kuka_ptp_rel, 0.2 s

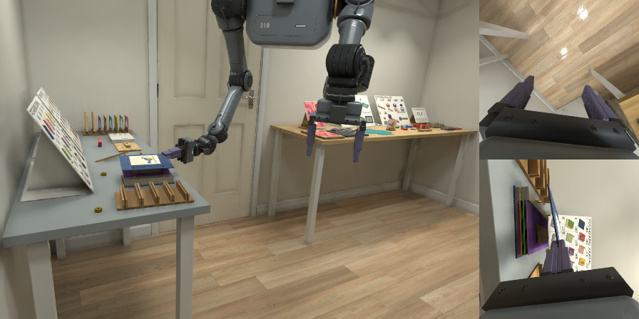R joints -33 -5 9 79 16 40 95, 293 -370 76, 92 -39 -6, 10 10 99, 2. L joints 26 -4 8 80 -27 -107 20, 565 234 227, 0 0 -100, 0 100 0, 94. Torso joints 698. Base. Camera 1318 238 397, -92 -28 -27, -31 95 6

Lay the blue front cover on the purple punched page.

R: PTP_REL {A1 0.68, A2 -0.22, A3 0.16, A4 -1.66, A5 -0.18, A6 0.74, A7 0.29}
R: GRIP(0.0)
